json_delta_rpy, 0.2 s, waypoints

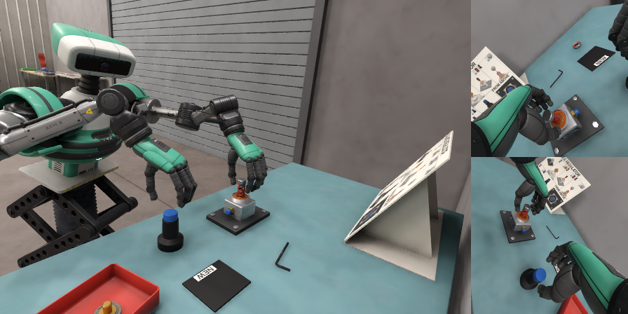R 562 -279 123, 0 0 -100, 97 26 0, 50, tips 15 14 124, 21 79 126, 4 80 125, -13 80 121, -27 82 109. L 676 -99 103, 0 0 -100, -88 47 0, 45, tips 15 -17 125, 21 -76 126, 4 -76 125, -12 -76 122, -28 -79 109. Camera 849 -761 399, -27 91 -31, 95 31 7

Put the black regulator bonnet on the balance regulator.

{"right": {"position": {"x": -0.1, "y": 0.0, "z": 0.1}, "grip": 0.53, "thumb": {"thumb_x": 0.1, "thumb_y": -0.3, "thumb_z": 0.0}, "index": {"index_x": -0.3, "index_y": 0.0, "index_z": 0.0}, "middle": {"middle_x": 0.0, "middle_y": -0.2, "middle_z": 0.0}, "ring": {"ring_x": 0.0, "ring_y": -0.2, "ring_z": 0.0}, "little": {"little_x": 0.0, "little_y": 0.2, "little_z": 0.2}}, "left": {"position": {"x": -0.3, "y": 0.6, "z": 15.5}, "grip": 0.47, "thumb": {"thumb_x": 0.2, "thumb_y": -0.1, "thumb_z": 0.0}, "index": {"index_x": 0.0, "index_y": -0.1, "index_z": 0.0}, "middle": {"middle_x": 0.0, "middle_y": -0.1, "middle_z": 0.0}, "ring": {"ring_x": 0.0, "ring_y": -0.2, "ring_z": 0.0}, "little": {"little_x": 0.0, "little_y": -0.1, "little_z": 0.0}}}
